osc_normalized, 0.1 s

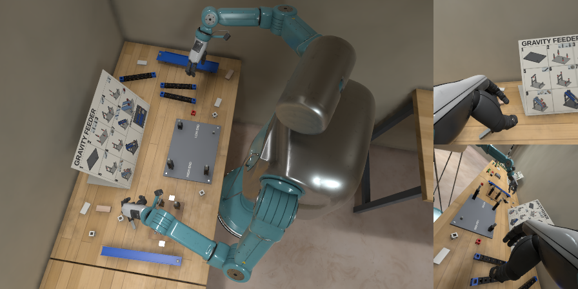R 482 -277 220, 0 0 -100, 22 98 0, 60, tips 15 9 125, 21 84 126, 4 84 125. L 489 325 151, 33 -47 -81, -84 -54 -3, 17, tips 15 -25 124, 15 -70 125, 6 -44 74. Base. Camera 170 419 1282, 9 -35 -93, -93 -37 5

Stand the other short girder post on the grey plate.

[0.000, 0.000, 0.000, 0.000, 0.000, 0.000, -0.24, 0.000, 0.000, 0.000, 0.000, 0.000, 0.000, 0.000, 0.000, 0.000, -0.009, 0.099, -0.021, -0.042, -0.026, 0.074, 0.64, 0.000, 0.000, 0.000, 0.000, 0.000, 0.000, 0.000, 0.000, 0.000, 0.000, 0.000, 0.000]
